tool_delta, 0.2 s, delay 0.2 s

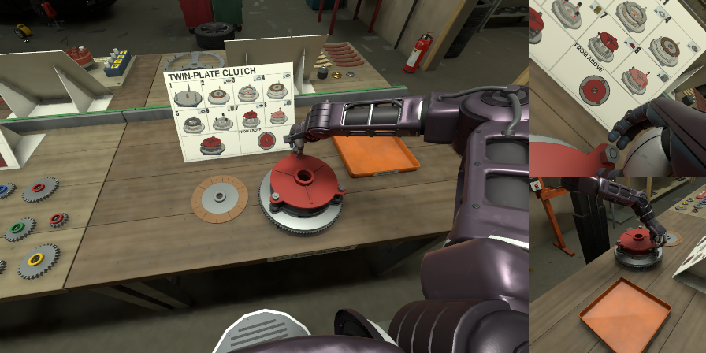R 96 470 474, 0 100 -1, -20 1 98, 29, tips 13 18 104, 20 60 106, 6 61 106, -9 34 55, -18 33 50. Base. Head -13 52. Camera 1446, 0 79 62, 100 0 0

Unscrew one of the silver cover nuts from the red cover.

R501501501499500588501t500500500i500500500m500500500l500500500 B500500500
